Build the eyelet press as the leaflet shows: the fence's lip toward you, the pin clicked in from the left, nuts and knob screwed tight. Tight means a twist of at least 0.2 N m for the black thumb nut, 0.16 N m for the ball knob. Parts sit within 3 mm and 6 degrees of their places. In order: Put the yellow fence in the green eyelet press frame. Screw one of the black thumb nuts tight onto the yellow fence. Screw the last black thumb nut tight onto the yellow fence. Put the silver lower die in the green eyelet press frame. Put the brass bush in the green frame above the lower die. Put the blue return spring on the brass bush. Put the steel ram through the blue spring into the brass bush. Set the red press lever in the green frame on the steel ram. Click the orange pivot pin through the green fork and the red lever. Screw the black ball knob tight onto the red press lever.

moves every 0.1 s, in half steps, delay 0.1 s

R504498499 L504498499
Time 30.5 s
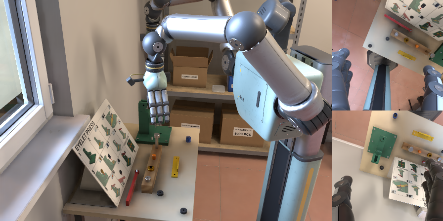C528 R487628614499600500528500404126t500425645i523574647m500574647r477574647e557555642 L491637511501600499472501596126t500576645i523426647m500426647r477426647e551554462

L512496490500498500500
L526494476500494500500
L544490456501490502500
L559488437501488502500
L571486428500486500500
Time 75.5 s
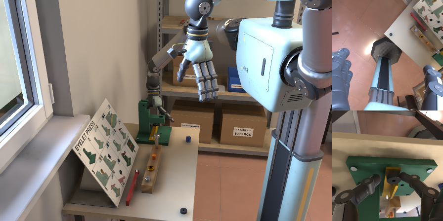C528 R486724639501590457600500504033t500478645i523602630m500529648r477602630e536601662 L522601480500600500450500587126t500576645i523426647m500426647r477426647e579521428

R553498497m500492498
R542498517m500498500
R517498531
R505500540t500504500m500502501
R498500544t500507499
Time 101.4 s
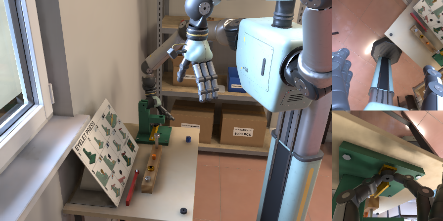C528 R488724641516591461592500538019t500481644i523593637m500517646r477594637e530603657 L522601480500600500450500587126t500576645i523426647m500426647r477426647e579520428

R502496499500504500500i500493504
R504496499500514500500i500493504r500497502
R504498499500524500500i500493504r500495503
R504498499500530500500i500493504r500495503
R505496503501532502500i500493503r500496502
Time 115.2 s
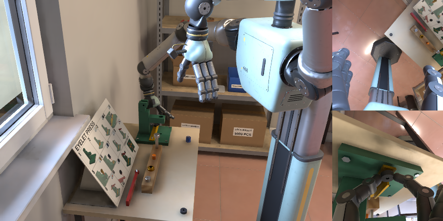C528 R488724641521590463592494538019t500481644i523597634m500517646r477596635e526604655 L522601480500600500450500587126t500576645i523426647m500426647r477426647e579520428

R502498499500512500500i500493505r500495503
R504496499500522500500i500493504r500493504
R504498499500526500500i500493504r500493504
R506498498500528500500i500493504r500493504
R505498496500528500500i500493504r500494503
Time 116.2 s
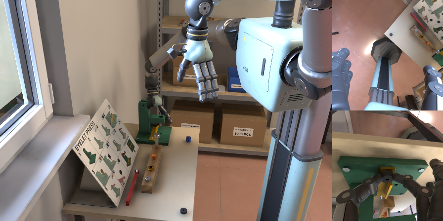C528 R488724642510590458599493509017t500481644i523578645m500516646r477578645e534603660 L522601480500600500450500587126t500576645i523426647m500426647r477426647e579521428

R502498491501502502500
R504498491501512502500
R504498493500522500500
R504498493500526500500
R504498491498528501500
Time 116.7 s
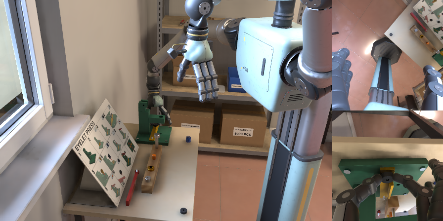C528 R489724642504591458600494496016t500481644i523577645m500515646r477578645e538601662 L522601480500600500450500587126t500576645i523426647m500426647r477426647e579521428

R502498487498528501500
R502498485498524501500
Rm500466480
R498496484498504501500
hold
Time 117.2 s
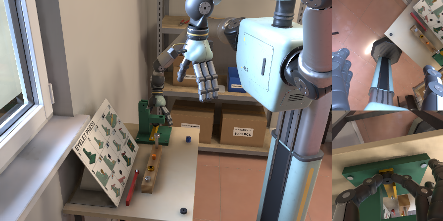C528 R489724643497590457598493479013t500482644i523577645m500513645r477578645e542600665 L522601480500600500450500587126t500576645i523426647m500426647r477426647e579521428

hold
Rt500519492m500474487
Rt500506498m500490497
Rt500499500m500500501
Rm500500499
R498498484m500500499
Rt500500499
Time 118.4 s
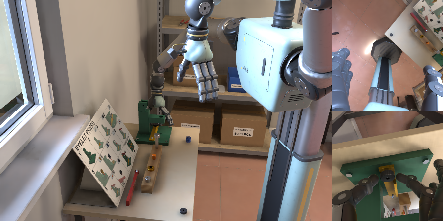C528 R488724641497590457598493479037t500471645i523590638m500526646r477590639e541600664 L522601479500600500450500587126t500576645i523426647m500426647r477426647e579520428

Rt500499500i500511492m500502500r500511492
Rt500501500i500507494r500507495
Rm500499500
Ri500502498r500502498
Ri500503497
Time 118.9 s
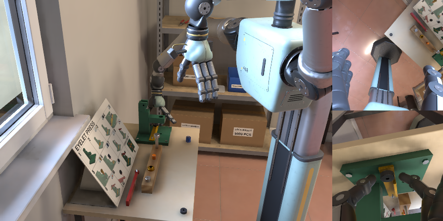C528 R488724641497590457598493479040t500470645i523599632m500528646r477601631e541600664 L522601480500600500450500587126t500576645i523426647m500426647r477426647e579520428

Rr500502498
R502494501r500504496 L501502498
R505480509r500503497 L496512493
R506460515501498502500r500504496 L487526489
R522438512502488506500 L476546482
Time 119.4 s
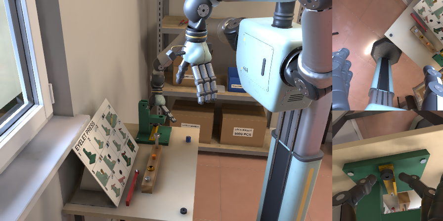C528 R489720643496590457598494480040t500470645i523600632m500527646r477600632e544597666 L520604479500600500450500587126t500576645i523426647m500426647r477426647e577522427

R541424507503478512500r500504496 L466562476
R557416496503470518500 L461570474
R566416483504462520500e594456523 L461572472e459530495
R561432458507458523500 L463568473e462528498
R551452431507454525500 L466564476e462530498
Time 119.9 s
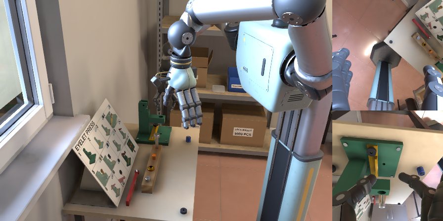C528 R503699639493591460599512510040t500470645i523600632m500527646r477600632e567585672 L509623472501600500450500587126t500576645i523426647m500426647r477426647e566530425

R535480411506456521500 L472550483e470524498
R519506399507460519500 L482532487
R513516392507460519500 L492516494
R512516395507462519500 L499502498
R513516392507464519500
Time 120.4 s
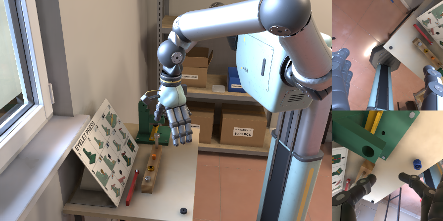C528 R508700612490593465583527548040t500470645i523600632m500527646r477600632e563586672 L504631470501600500450500587126t500576645i523426647m500426647r477426647e561534425

R513516392507464519500
R513516392507462519500
R511516393507462519500
R511516391507464519500
R511516393509464518500e408552455
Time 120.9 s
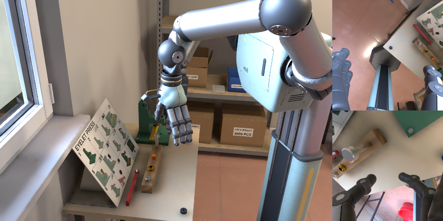C528 R511705583486594467556535575040t500470645i523600632m500527646r477600632e544597666 L504631470500600500450500587126t500576645i523426647m500426647r477426647e561534425

R511516393509462516500e402554441
R510516395511462516500e400556425
R513516392513462515500e395556407
R511516393513462515500
R511516393513462515500
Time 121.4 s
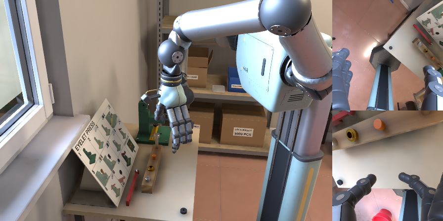C528 R513710554483594472520531593040t500470645i523600632m500527646r477600632e516612644 L504631470500600500450500587126t500576645i523426647m500426647r477426647e561533425

R511516393513464515500
R511514391511464516500
R511514393511462516500
R512516395513462515500
R514516394513462515500e472518350
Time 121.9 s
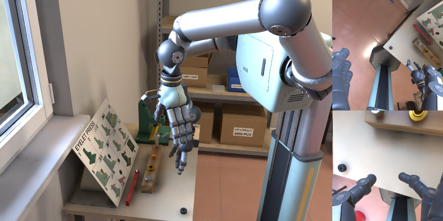C528 R516715524479595476482520596040t500470645i523600632m500527646r477600632e500623607 L504631469500600500450500587126t500576645i523426647m500426647r477426647e561533425

R513516392513462515500
R512516395513464515500
R512516395513462515500
R512514403510466514500
R510510424507474510500
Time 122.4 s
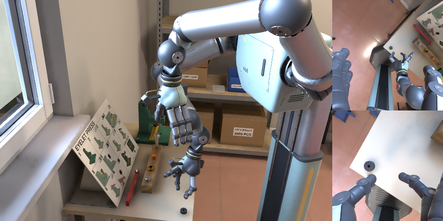C528 R518720495474594479447504585040t500470645i523600632m500527646r477600632e500626570 L504631469500600500450500587126t500576645i523426647m500426647r477426647e561533425

R508506448507480509500
R504502476
hold
hold
hold
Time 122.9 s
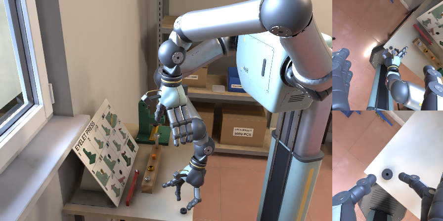C528 R519721488472594480440500580040t500470645i523600632m500527646r477600632e502626561 L504631469500600500450500587126t500576645i523426647m500426647r477426647e561533425

hold
L501498504
R501500504 L500498506
hold
hold
hold
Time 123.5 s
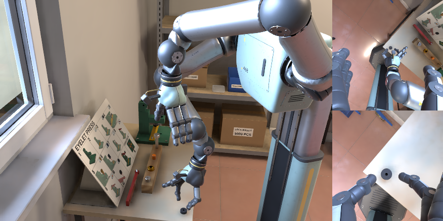C528 R519721488472594480440500580040t500470645i523600632m500527646r477600632e502626562 L504631470500600500450500587126t500576645i523426647m500426647r477426647e561533426

hold
R502510501
R504520499
R506526498
R504528499
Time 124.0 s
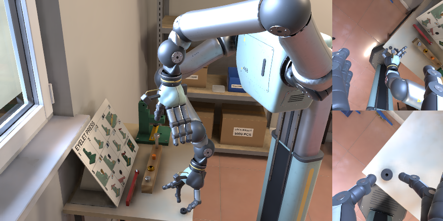C528 R519725488472594480440500580040t500470645i523600632m500527646r477600632e503628561 L504631470500600500450500587126t500576645i523426647m500426647r477426647e561533426

R502528499
R501522502
R501510502
hold
hold
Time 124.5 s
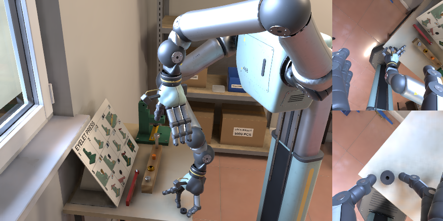C528 R519730488472594480440500580039t500470645i523600632m500527646r477600632e504630561 L504631470500600500450500587126t500576645i523426647m500426647r477426647e561533426

Rt500502500i500503497m500499500r500503497
Rt500505500m500495500
hold
Rt500505500
Rt500505500i500503497m500495500
Rt500505500
Rt500505500m500496500
Rt500505500m500495500
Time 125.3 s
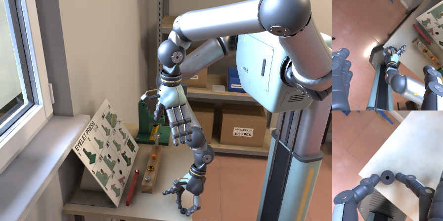C528 R519730488472594480440500580025t500478645i523599632m500520646r477599632e504630561 L504631470500600500450500587126t500576645i523426647m500426647r477426647e561533426

Rt500501500m500499500
Rt500505498i500502498m500490497r500502498
Rt500511496i500499501m500482493r500499501
Rt500515494i500496503m500476489r500496503
Ri500494504r500494504
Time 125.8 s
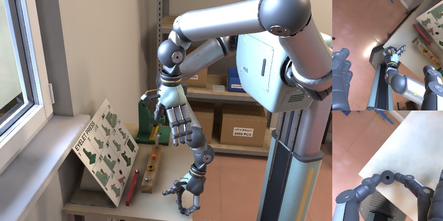C528 R519730488472594480440500580021t500480645i523597634m500518646r477598634e504630561 L504631470500600500450500587126t500576645i523426647m500426647r477426647e561534426

R502496501t500516494i500494505m500477490r500494505
R502484501i500493504r500493505
R501470502i500493504r500493504
R501464502i500493504r500494504
R502468501i500493504r500496502
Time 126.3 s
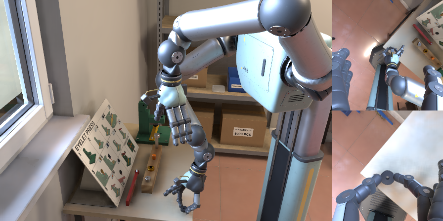C528 R519726488472594479440500580020t500480644i523587640m500518646r477588641e503627561 L504631470500600500450500587126t500576645i523426647m500426647r477426647e561533426

R501480502i500493504r500495503
Ri500494503r500497502
Rr500496502
hold
R501498504i500498501r500499500
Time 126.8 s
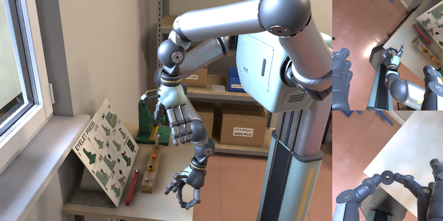C528 R519723488472594480440500580020t500480644i523579644m500518646r477582644e503626561 L504631470500600500450500587126t500576645i523426647m500426647r477426647e561533426

R500494521500508500500r500499500
R496490545500518500500
R491486571499528498500r500497501
R488482591499536498500
R487480601499540498500e478476548
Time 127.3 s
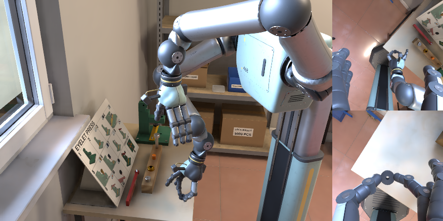C528 R517720502470594485458501591020t500480644i523578645m500518646r477579645e500627571 L504631470500600500450500587126t500576645i523426647m500426647r477426647e561534425

R485478602500542500500e470446527
R483478602502544499500e470432519
R485480602503542497500e473428520
R485480602501542498500e479440535 L502500501
R483478602502542499500e483448542
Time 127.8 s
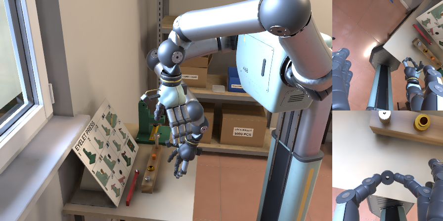C528 R513715530468595497496502600019t500480644i523578645m500518646r477578645e493611579 L504631470500600500450500587126t500576645i523426647m500426647r477426647e561534426

R486478604501542498500e489454555
R485480602501542498500e494468573
R486480604503542497500
R485478602503542497500
R487478599502542499500
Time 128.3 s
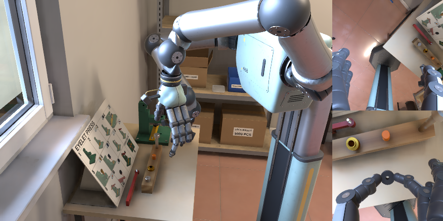C528 R509709559473596511536500593019t500480644i523578645m500518646r477578645e492602600 L504631470500600500450500587126t500576645i523426647m500426647r477426647e561534426

R487480601502542499500
R485480602501542498500
R485478600501542498500
R487478601501542498500
R485482602501542498500
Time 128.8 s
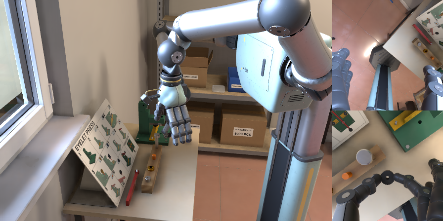C528 R505703587481596521570498572019t500480644i523578645m500518646r477578645e502594630 L504631470500600500450500587126t500576645i523426647m500426647r477426647e561534426

R476490598502544499500
R465502589503548503500
R445528563505550505500
R431550534508546506500
R434556515509538508500
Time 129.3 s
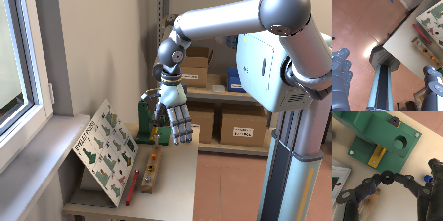C528 R493709608490595530594498535019t500480644i523578645m500518646r477578645e510595641 L504631470500600500450500587126t500576645i523426647m500426647r477426647e561534426

R445554505506530507500
R471542502504516505500
R494530500
R502514501
hold
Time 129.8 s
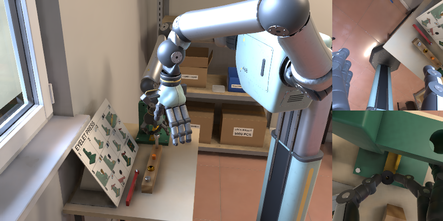C528 R485719609492594534598501521019t500480644i523578645m500518646r477578645e506601634 L504631470500600500450500587126t500576645i523426647m500426647r477426647e561534426

hold
hold
hold
hold
R503496497
R503496495
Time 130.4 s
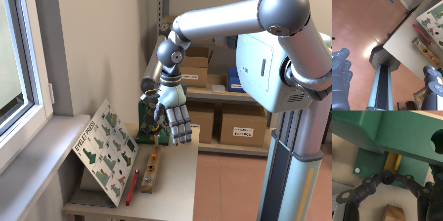C528 R485719609492594534598501521019t500480644i523578645m500518646r477578645e506601634 L504631470500600500450500587126t500576645i523426647m500426647r477426647e561534426

hold
hold
hold
R503506497
R503512497
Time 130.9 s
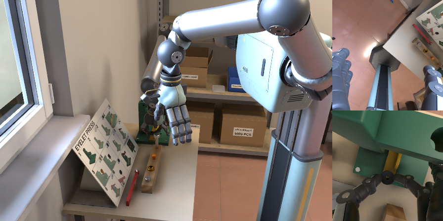C528 R485720608492594534598501521019t500480644i523578645m500518646r477578645e505601634 L504631470500600500450500587126t500576645i523426647m500426647r477426647e561534426

R501508498500502500500
hold
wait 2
R504500501
hold
R504502499
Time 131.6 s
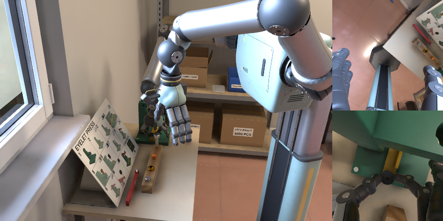C528 R485721608492594534598501520019t500480644i523578645m500518646r477578645e505602633 L504631470500600500450500587126t500576645i523426647m500426647r477426647e561534426

hold
R502502499e502508501
R502502499e504514501
R502506499
R502508499
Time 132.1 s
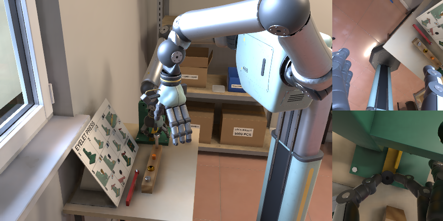C528 R485723608492594534598501520019t500480644i523578645m500518646r477578645e506604633 L504631470500600500450500587126t500576645i523426647m500426647r477426647e561534426

R502504499
hold
hold
R504498499500514500500
R502498499500528500500
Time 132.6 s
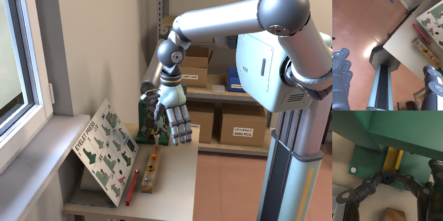C528 R485724608493594534598501519019t500480644i523578645m500517646r477578645e506605633 L504631470500600500450500587126t500576645i523426647m500426647r477426647e561534426

R501498498500534500500
R501498498500534500500
R501498498500536500500
R501498498500538500500m500478491r500499500
R502498499500536500500
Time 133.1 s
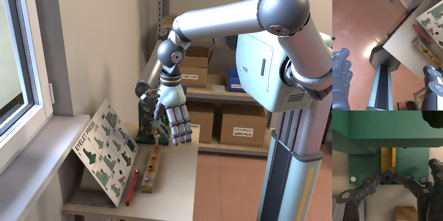C528 R485724608504594535599500486019t500480644i523578645m500517646r477578645e505607631 L504631470500600500450500587126t500576645i523426647m500426647r477426647e561534426

R502498499500530500500
R504498499500516500500
R504498499500506500500
hold
hold
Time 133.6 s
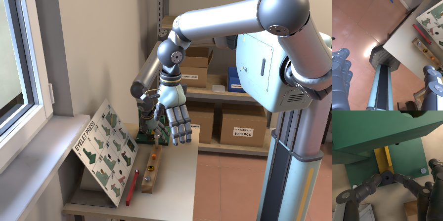C528 R485724608511594533595500468019t500480645i523578645m500517646r477577645e505607630 L504631470500600500450500587126t500576645i523426647m500426647r477426647e561534426

Rt500508497m500489496
Rt500501500m500499500
Rt500499500m500501500
hold
Rt500500499m500501500
Ri500502499m500501500r500502499
Rm500501500
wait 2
R504498507
R506500515498500501500t500501500
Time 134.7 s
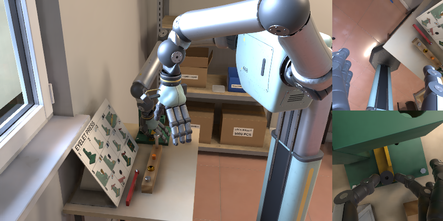C528 R485724608511594533595500468025t500477644i523580644m500519646r477579644e505607631 L504631470500600500450500587126t500576645i523426647m500426647r477426647e561534426

R509500518
R505498517498500501500
R489498513i500509495m500501500r500509496
R475498507t500499500i500514492r500515492
R476498490i500515491m500501500r500514492
